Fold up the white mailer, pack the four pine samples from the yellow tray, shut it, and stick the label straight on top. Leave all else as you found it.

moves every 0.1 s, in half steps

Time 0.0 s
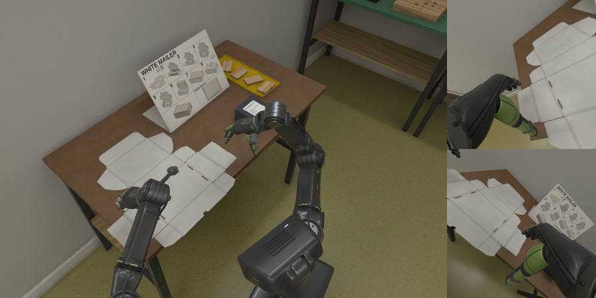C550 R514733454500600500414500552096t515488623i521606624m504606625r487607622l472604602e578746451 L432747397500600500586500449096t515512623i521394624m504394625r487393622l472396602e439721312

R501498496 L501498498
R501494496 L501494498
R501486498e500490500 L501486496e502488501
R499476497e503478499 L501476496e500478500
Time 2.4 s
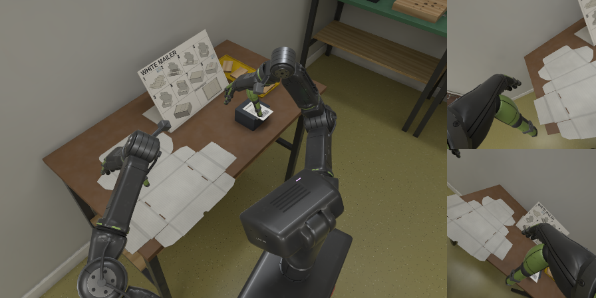C550 R514685454500600500414500552096t515488623i521606624m504606625r487607622l472604602e577699451 L432699398500600500586500449096t515512623i521394624m504394625r487393622l472396602e440674312

R501466498e509464499 L501468496e497464501
R501476498e511474498 L501478496e497474501
R501488496 L501488496
hold
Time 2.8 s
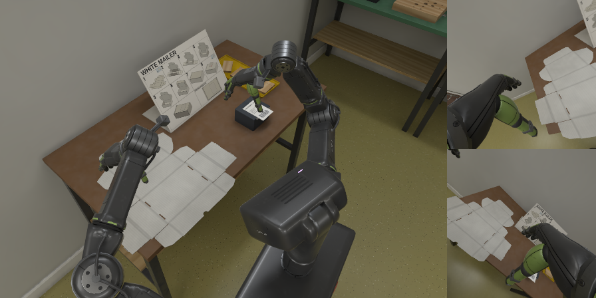C550 R514682454500600500414500552096t515488623i521606624m504606625r487607622l472604602e578694451 L432695398500600500586500449096t515512623i521394624m504394625r487393622l472396602e439669311

hold
hold
hold
hold
B499495496
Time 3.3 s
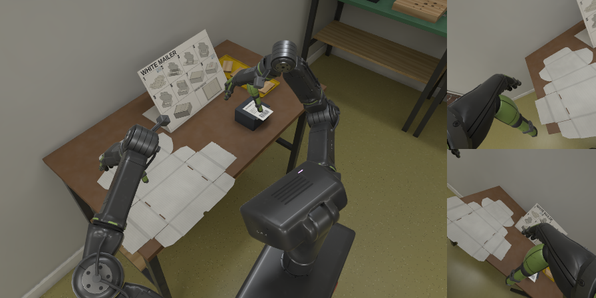C550 R514682454500600500414500552096t515488623i521606624m504606625r487607622l472604602e578694451 L432695398500600500586500449096t515512623i521394624m504394625r487393622l472396602e439669311

B497484487
B494471477
B491461469
B489455464
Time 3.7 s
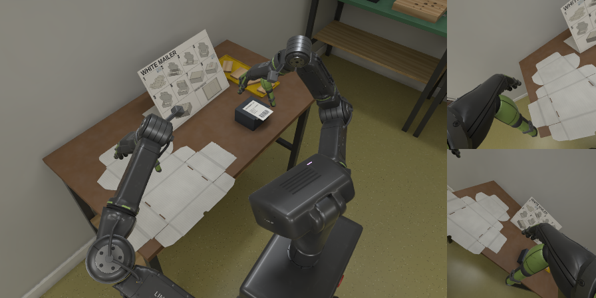C550 R529681463501600500418500557096t515488623i521606624m504606625r487607622l472604602e594694457 L443695411500600500582500443096t515512623i521394624m504394625r487393622l472396602e447669326

B489454464
B490456466
B492465472
B494476480
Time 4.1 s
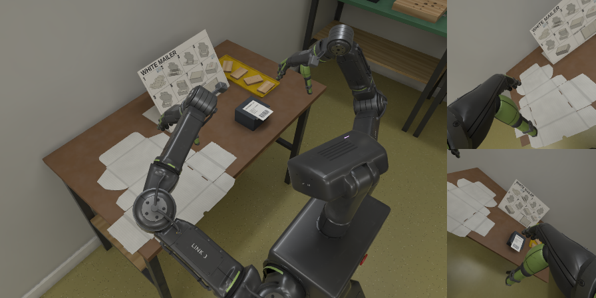C550 R557682478499600499423500564096t515488623i521606624m504606625r487607622l472604602e620694464 L467695434499600499577500436096t515512623i521394624m504394625r487393622l472396602e461669348

B497488490
hold
hold
hold
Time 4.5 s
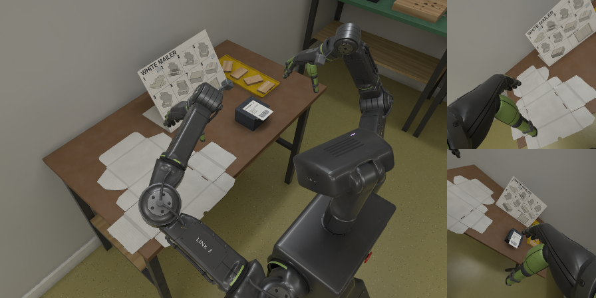C550 R561681479500600500425500566096t515488623i521606624m504606625r487607622l472604602e624693465 L471695438500600500575500434096t515512623i521394624m504394625r487393622l472396602e463669352

hold
hold
hold
hold
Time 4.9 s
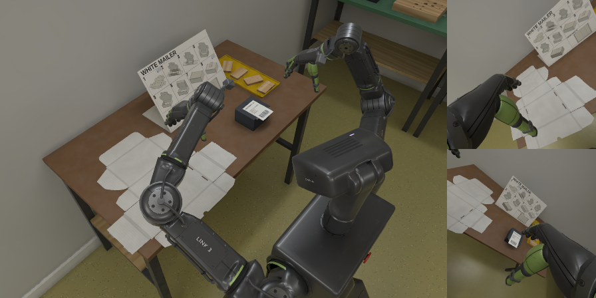C550 R563682480500600500425500566096t515488623i521606624m504606625r487607622l472604602e625694465 L472695439500600500575500434096t515512623i521394624m504394625r487393622l472396602e464669353

hold
hold
hold
L504498500501500498500
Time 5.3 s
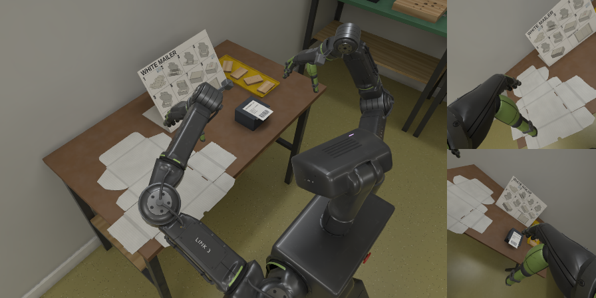C550 R562681479500600500425500566096t515488623i521606624m504606625r487607622l472604602e625694465 L471695438500600500575500434096t515512623i521394624m504394625r487393622l472396602e463669352

L508504501503498493500
L513510505507496481500
L518516509511492470500e491514496
L523522513516488459500e489518496
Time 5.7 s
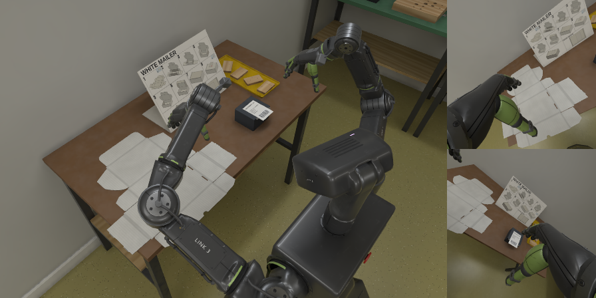C550 R563682480500600500425500566096t515488623i521606624m504606625r487607622l472604602e625694465 L474697440510599503576495436096t515512623i521394624m504394625r487393622l472396602e462671352

L532522518517484449500e486526492
L536518522520480437500e483534494
L540510524520474424500e480540490
L540504526519466411500e478548490
